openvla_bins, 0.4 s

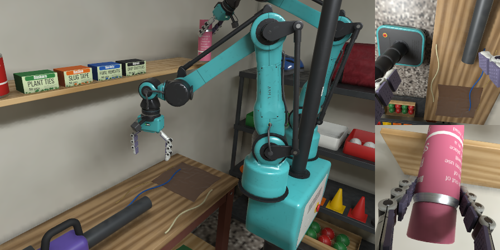R 92 -446 1358, -52 45 73, -72 23 -65, 63. L -133 116 1034, -3 93 37, -94 -15 29, 116. Camera 1800, 3 -93 -37

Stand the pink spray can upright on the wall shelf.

98 117 150 128 128 128 117 128 128 128 128 128 128 255
